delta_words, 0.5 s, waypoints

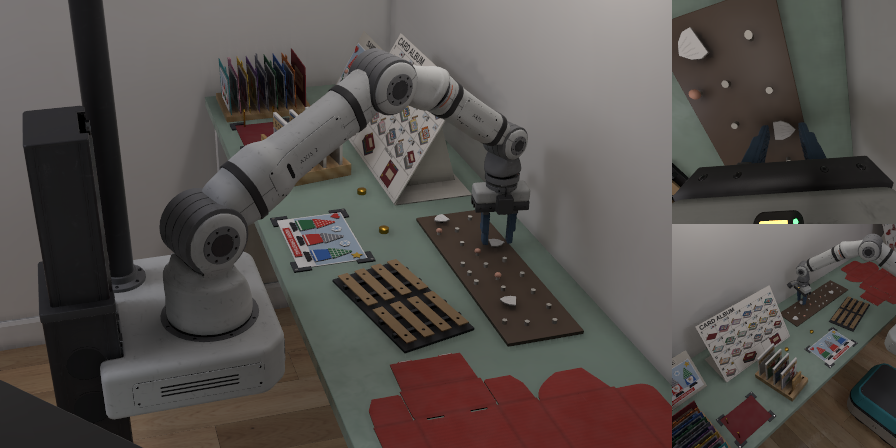R 340 1004 1755, 1 100 0, 100 -1 10, 41. Base. Camera 1035, 0 48 87, 100 0 0

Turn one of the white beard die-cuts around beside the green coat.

R down 5 close 13
